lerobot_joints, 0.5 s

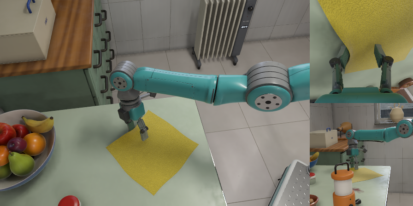R joints -24 57 32 13 -99 -60, 970 348 780, -24 14 -96, -96 8 26, 56. Camera 625 671 1533, 39 -48 -78, -79 -61 -2
{"j1.pos": -23.5, "j2.pos": 57.2, "j3.pos": 32.0, "j4.pos": 13.0, "j5.pos": -98.7, "j6.pos": -59.8, "grip.pos": 59}

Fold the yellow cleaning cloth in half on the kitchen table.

{"j1.pos": -24.2, "j2.pos": 54.2, "j3.pos": 37.9, "j4.pos": 8.4, "j5.pos": -95.1, "j6.pos": -59.3, "grip.pos": 17}
